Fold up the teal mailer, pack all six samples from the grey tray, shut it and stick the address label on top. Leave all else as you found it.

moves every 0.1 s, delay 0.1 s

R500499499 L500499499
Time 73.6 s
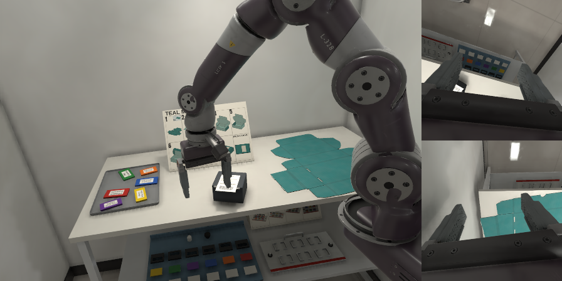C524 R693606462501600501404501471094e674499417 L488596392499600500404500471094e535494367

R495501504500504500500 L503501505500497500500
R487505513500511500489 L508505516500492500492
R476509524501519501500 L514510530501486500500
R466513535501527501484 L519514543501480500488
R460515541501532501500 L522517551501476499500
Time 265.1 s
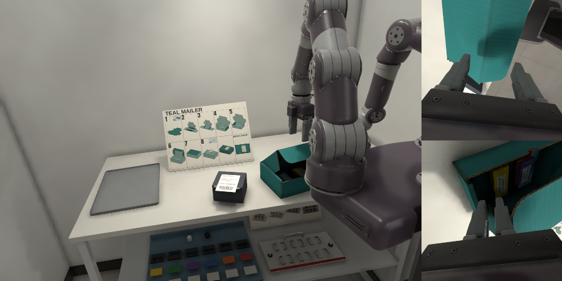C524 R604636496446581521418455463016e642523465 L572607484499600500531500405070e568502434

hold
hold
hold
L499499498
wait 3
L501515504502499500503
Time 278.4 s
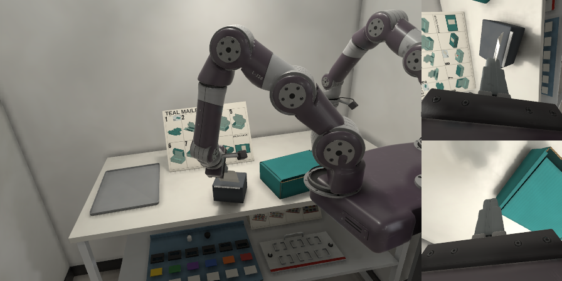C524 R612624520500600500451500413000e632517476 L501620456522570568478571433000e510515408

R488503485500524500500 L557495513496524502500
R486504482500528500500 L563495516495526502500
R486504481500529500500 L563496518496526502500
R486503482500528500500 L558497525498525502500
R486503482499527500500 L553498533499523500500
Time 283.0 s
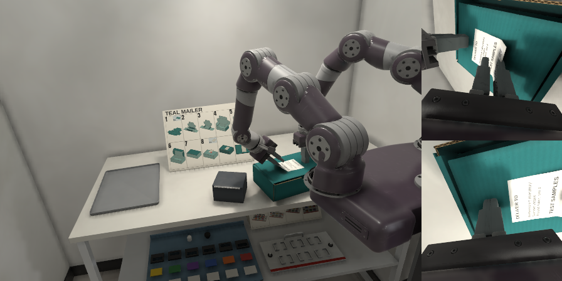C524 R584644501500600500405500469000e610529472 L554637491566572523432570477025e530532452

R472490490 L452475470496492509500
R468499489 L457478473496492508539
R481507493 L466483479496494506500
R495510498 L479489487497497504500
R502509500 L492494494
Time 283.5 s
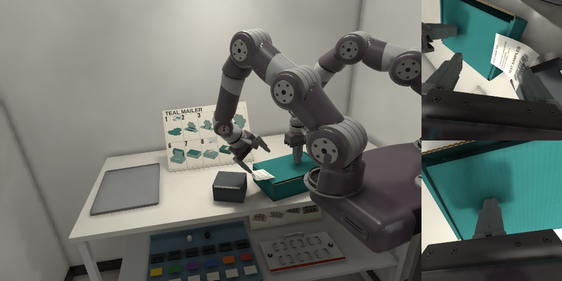C524 R574642498501600500405501469000e605530469 L531626477553581527428559463094e523519437

R503505500
R502502500
R501498500
R501491500
R491487497
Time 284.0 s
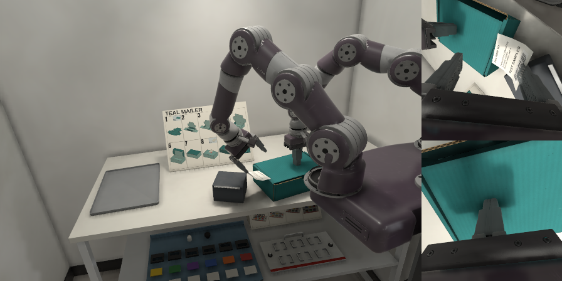C524 R574644498500600500405500469000e605532469 L529625476551582526427557462094e523518435

R474491490
R471499488
R483506493
R497510498 L501499500
R502509500
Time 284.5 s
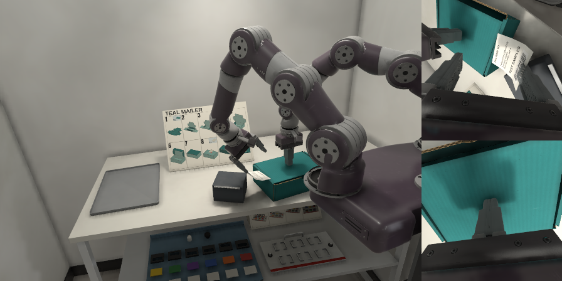C524 R564642495501600500405501469000e601533466 L529625476551582526427557462094e523518435

R502506500
hold
R501498499
R501490499 L500500500500499500500
R505479500
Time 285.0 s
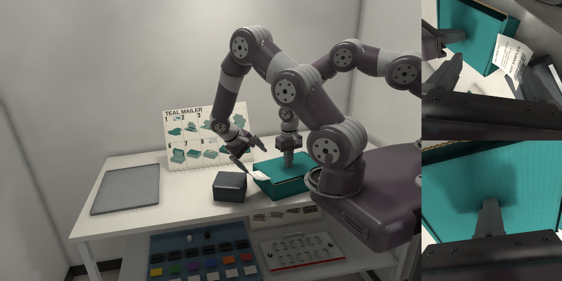C524 R565644495500600500405500469000e600535467 L529625476551582526427557462094e523518435

R513469500
R526466500500501500513
R540469500
R550473500500500500527
R553474500
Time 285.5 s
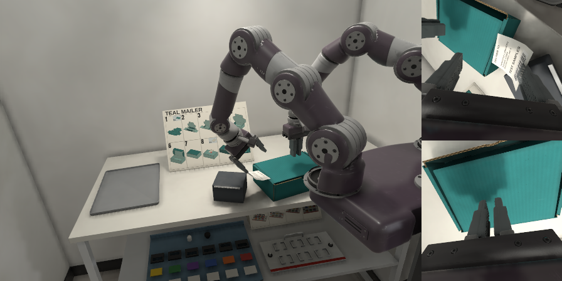C524 R574630495500600500405500470013e609522464 L529625476551582527428557462094e523518435

R554474500500500499524
R553474500
R547477500499500499532
R537483500
R524490500
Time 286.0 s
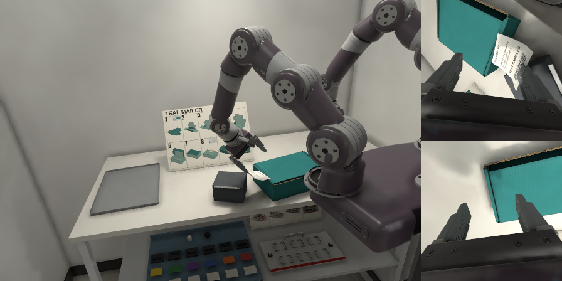C524 R600617496499600500405499469092e628508459 L529625476551582527428557462094e523518435

R511495500
hold
hold
hold
hold
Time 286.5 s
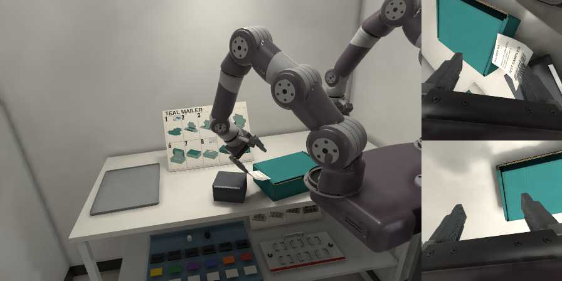C524 R606615496500600499405500469094e631505458 L529625476551582527428557462094e523518435

R498503501 L499490499502501496500
R494506504500500500497 L498480499505503491480
R489510507 L500475502507504487500
R486513510501499500497 L508476507508505484460
R486514511 L524486517507507484474
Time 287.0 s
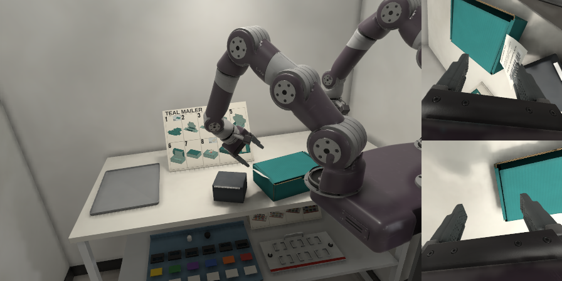C524 R603617498501600499405500469091e629508461 L528618476560574529433567468074e521518433

R486514511500499501497 L538498526505508487476
R486514511500499501500 L546505528504506491500
R486514510500499500497 L547506525503504494492
R489511508 L545506520
R492507505501500501497 L543507516501500499495
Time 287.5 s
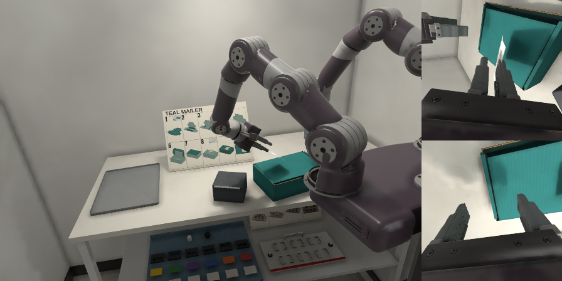C524 R595625504501600499405501467082e622516467 L546617488577559527445581480016e524525443

R496503502 L537510513
R497502500501500501497 L529514510
R491505497 L515519505
R482510493500499500497 L502523500
R474515490 L494523496
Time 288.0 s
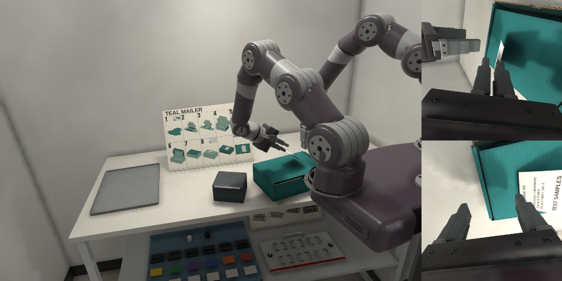C524 R591628505500600500405500468076e619519469 L562624495577558527445582481011e532529451

R471517488500500500497 L492521495500500500503
R473518489 L493517496
R478517491500500501497 L496512498500500500496
R487517494
R494516497500500501497 L501501499
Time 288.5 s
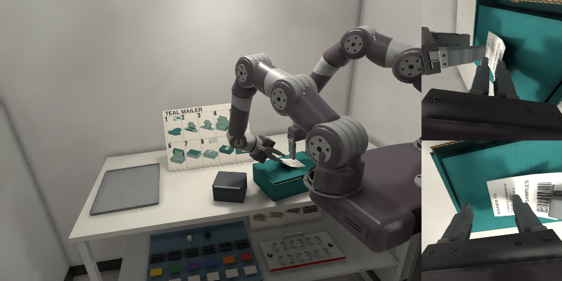C524 R577637500501600500406501467067e609527469 L559634494578557527446582481009e527538454

R498515498
R499512498500500500497
R500510498
R501508499501500499497
R502507499
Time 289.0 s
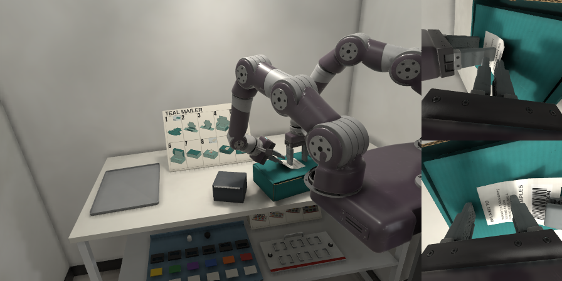C524 R575643499499600499406499467060e606531470 L559635494577558527445581481011e527539454

R503506499501501498497
hold
R504506499500500498497
hold
R505506499501500497497
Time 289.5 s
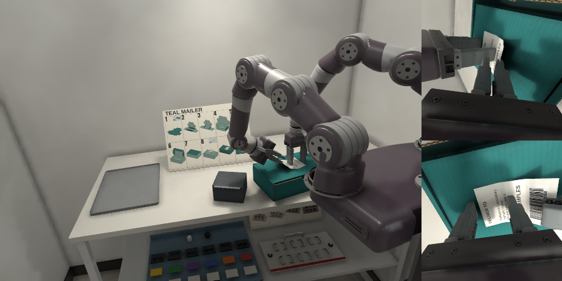C524 R574643499498600499406498467052e606531470 L559635494577558527445581481010e527539454

hold
R505506499501501497497
hold
R506507500500500498497
hold
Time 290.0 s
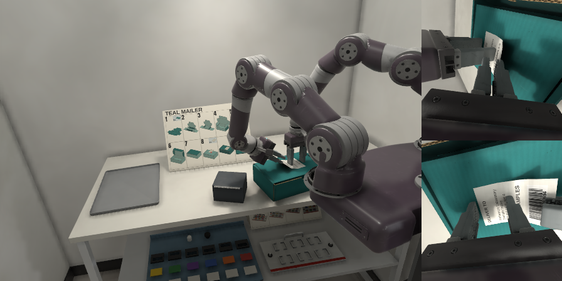C524 R574643499498600500406498467047e606531470 L559635494577558527445582481010e527539454

R506506500501500497497
hold
R506506499501500497497
hold
R506506499500501497497
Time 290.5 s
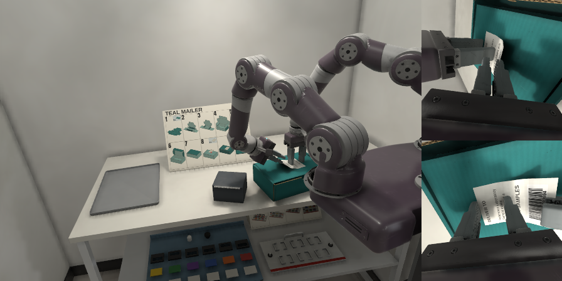C524 R574643499498600500406498467041e606531470 L559635494577558527445582481010e527539454

hold
R506506499500500497497
hold
R506506499501500497497
hold
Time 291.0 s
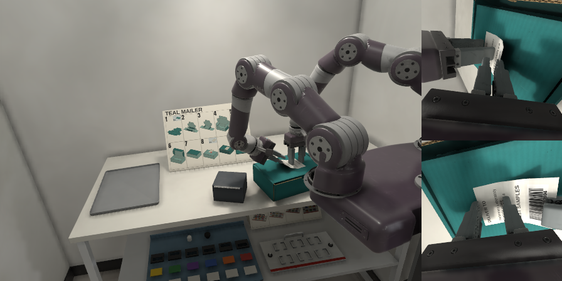C524 R574643499498600499406498467037e606532470 L559635494577558527446582481010e527539454

R506506499500500498497
hold
R506505498500500497497
hold
R505505498500500498497
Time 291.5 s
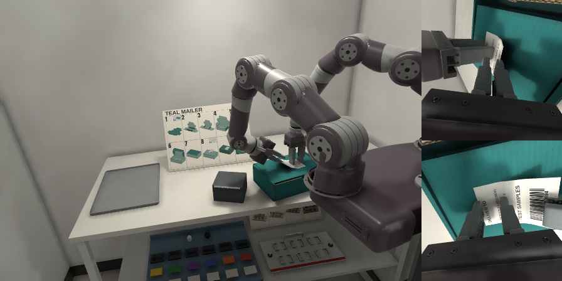C524 R574643499498600500406498467031e606532470 L559635494577557527446582481010e527539454

hold
R505505498500500498497
hold
R504504498500500498497
hold
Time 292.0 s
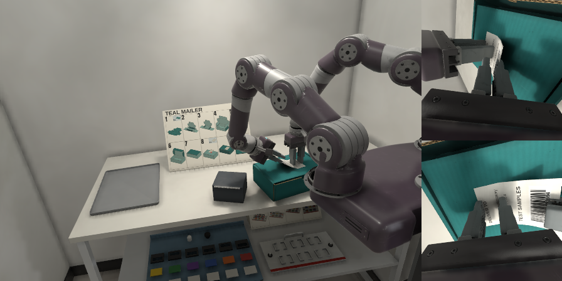C524 R574644499499600500405499467026e606532470 L559635494577557527446582482010e527538454

R504503499500499498497
hold
R504503499500500499497
hold
R503502499500500499497
